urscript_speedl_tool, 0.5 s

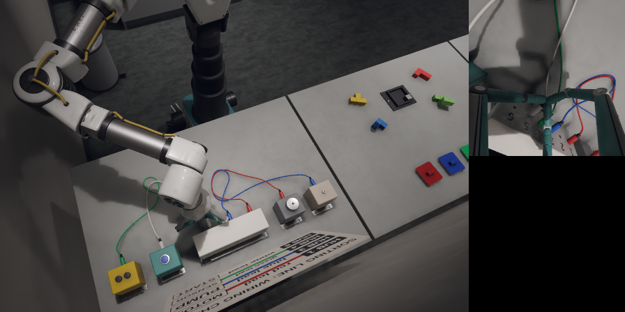R -38 895 221, 16 99 3, 77 -15 62, 0, tips 0 -8 166, 2 2 167, -5 5 166. Base. Camera 910, 4 90 43, 100 -5 0

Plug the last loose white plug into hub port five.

speedl(in_tool([-0.020, -0.009, 0.001, 0.07, -0.20, -0.29]), a=5)
rq_move(251)
set_thumb([0.000, 0.000, 0.000])
set_index([0.000, 0.000, 0.000])
set_middle([0.000, 0.000, 0.000])
set_base([0.000, 0.000, 0.000])
